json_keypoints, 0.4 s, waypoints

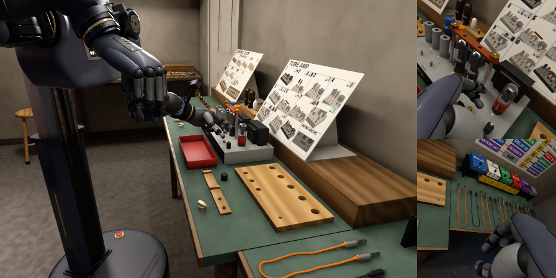R 461 -331 311, 0 0 -100, 100 0 0, 6, tips 15 32 124, 15 62 125, 6 43 74, -10 40 66, -21 39 60. L 495 131 117, 79 -4 -61, 0 -100 6, 75, tips 18 2 125, 20 -100 126, 4 -76 123, -10 -40 66, -22 -39 60. Base. Camera 690 -723 450, -26 89 -38, 96 29 0
{"right": {"points": [460.8, -330.6, 431.5, 447.9, -330.9, 311.4, 474.1, -330.9, 311.5], "thumb": [14.9, 31.6, 124.4], "index": [15.3, 62.2, 125.3], "middle": [6.3, 43.3, 74.2], "ring": [-9.6, 40.3, 65.6], "little": [-21.1, 38.7, 59.9]}, "left": {"points": [400.1, 136.0, 190.4, 494.9, 83.9, 120.0, 494.7, 178.9, 113.8], "thumb": [17.7, 1.9, 125.2], "index": [20.4, -100.3, 125.8], "middle": [4.1, -76.1, 122.7], "ring": [-9.9, -39.8, 66.2], "little": [-21.5, -38.9, 59.8]}, "base": [0.0, 0.0, 0.000]}

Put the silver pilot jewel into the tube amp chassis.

{"right": {"points": [460.9, -330.5, 431.5, 448.0, -330.8, 311.4, 474.2, -330.8, 311.5], "thumb": [14.8, 31.5, 124.4], "index": [15.1, 62.4, 125.3], "middle": [6.2, 43.3, 74.0], "ring": [-9.6, 40.4, 65.6], "little": [-20.9, 38.7, 59.8]}, "left": {"points": [400.0, 136.0, 190.4, 494.9, 73.6, 120.7, 494.7, 189.3, 113.1], "thumb": [14.7, 11.9, 123.2], "index": [23.4, -106.3, 124.8], "middle": [6.6, -106.7, 125.1], "ring": [-9.9, -39.8, 66.1], "little": [-21.4, -38.9, 59.8]}}
